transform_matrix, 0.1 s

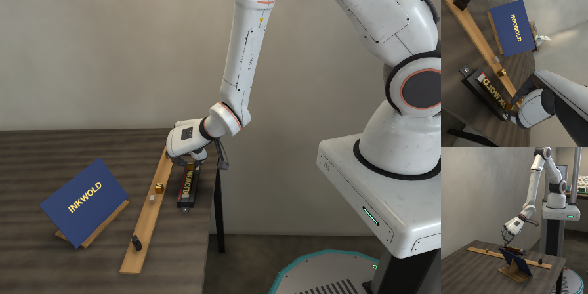R 468 -360 62, -13 -48 -86, 95 -31 3, 6, tips 21 47 176, 22 83 178, 9 64 89, -15 61 79, -31 59 72. Camera 541 451 663, -18 -81 -56, -97 25 -5
matrix: 0.280 0.951 -0.130 0.468 0.819 -0.307 -0.485 -0.360 -0.501 0.029 -0.865 0.062; gripper: 0.006; thumb: 0.021 0.047 0.176; index: 0.022 0.083 0.178; middle: 0.009 0.064 0.089; ring: -0.015 0.061 0.079; little: -0.031 0.059 0.072

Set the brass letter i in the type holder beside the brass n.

matrix: 0.278 0.952 -0.132 0.468 0.820 -0.307 -0.483 -0.360 -0.500 0.026 -0.866 0.063; gripper: 0.000; thumb: 0.022 0.062 0.172; index: 0.024 0.069 0.173; middle: 0.009 0.063 0.089; ring: -0.015 0.062 0.079; little: -0.031 0.059 0.073
